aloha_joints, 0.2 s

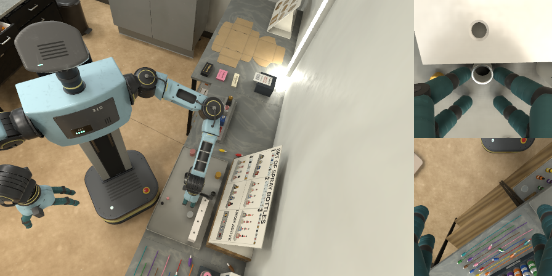R joints -19 131 44 122 132 -84 -38, 358 -202 399, 0 0 -100, 0 100 0, 112, tips 19 -66 131, 19 66 131, -19 66 131, -19 -66 131. L joints 72 52 -104 93 -104 63 -5, 455 258 24, 0 0 -100, 62 -79 0, 22, tips 18 18 131, 19 -20 131, -19 -20 131, -19 20 131. Torso joints 727. Base. Camera 711 15 1198, -37 35 -86, 51 85 13
[1.252, 0.901, -1.811, 1.631, -1.823, 1.102, -0.091, 0.20, 0.018, 0.018, 0.131, 0.019, -0.020, 0.131, -0.019, -0.020, 0.131, -0.019, 0.020, 0.131, -0.331, 2.281, 0.772, 2.131, 2.302, -1.468, -0.658, 1.00, 0.019, -0.066, 0.131, 0.019, 0.066, 0.131, -0.019, 0.066, 0.131, -0.019, -0.066, 0.131, 0.727, 0.000, 0.000, 0.000]

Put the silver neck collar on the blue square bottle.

[1.253, 0.902, -1.811, 1.632, -1.823, 1.102, -0.091, 0.04, 0.019, 0.015, 0.131, 0.019, -0.015, 0.131, -0.019, -0.015, 0.131, -0.019, 0.014, 0.131, -0.331, 2.281, 0.772, 2.131, 2.302, -1.468, -0.658, 1.00, 0.019, -0.066, 0.131, 0.019, 0.066, 0.131, -0.019, 0.066, 0.131, -0.019, -0.066, 0.131, 0.727, 0.000, 0.000, 0.000]
